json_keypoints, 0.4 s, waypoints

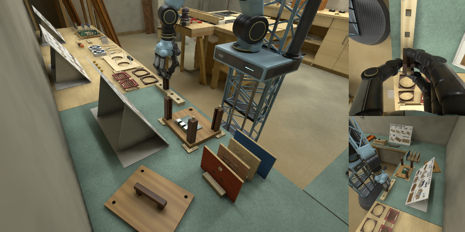R 495 -117 118, 3 0 -100, 100 4 3, 20, tips 0 -21 175, 30 3 176, 0 23 179, -30 5 176. Base. Camera 949 692 554, -42 -67 -62, -85 52 2
{"arm": {"points": [491.5, -117.9, 238.3, 475.3, -118.1, 117.7, 515.6, -116.5, 119.0], "thumb": [0.0, -20.9, 175.4], "index": [30.3, 2.9, 175.8], "middle": [0.0, 22.7, 178.9], "ring": [-30.3, 5.4, 176.0]}, "base": [0.0, 0.0, 0.000]}

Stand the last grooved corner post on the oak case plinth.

{"arm": {"points": [491.5, -114.4, 272.9, 482.6, -114.4, 152.5, 508.0, -113.4, 153.4], "thumb": [0.0, -13.6, 173.0], "index": [30.3, 2.8, 175.6], "middle": [0.0, 13.1, 175.8], "ring": [-30.3, 5.3, 176.1]}, "base": [0.1, 0.0, 0.000]}
